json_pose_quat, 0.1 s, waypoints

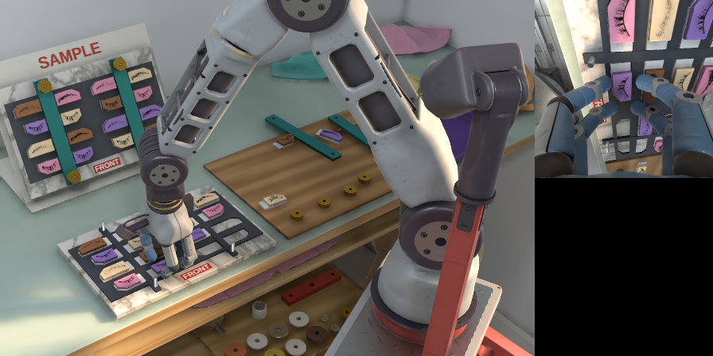R 727 101 37, 8 -15 -99, 90 -41 13, 27, tips 18 -21 147, 18 22 146, -18 16 144, -18 -17 145. Base. Camera 94 1056 1051, 34 -73 -59, -89 -46 5
{"arm": {"position": [0.727, 0.101, 0.037], "rotation": [0.084, 0.841, 0.535, -0.006], "gripper": 0.027, "thumb": [0.018, -0.021, 0.147], "index": [0.018, 0.022, 0.146], "middle": [-0.018, 0.016, 0.144], "ring": [-0.018, -0.017, 0.145]}, "base": [0.000, 0.000, 0.000]}

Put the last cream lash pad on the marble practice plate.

{"arm": {"position": [0.732, 0.098, 0.039], "rotation": [0.084, 0.841, 0.534, -0.007], "thumb": [0.019, -0.021, 0.146], "middle": [-0.018, 0.021, 0.146], "ring": [-0.018, -0.021, 0.146]}}
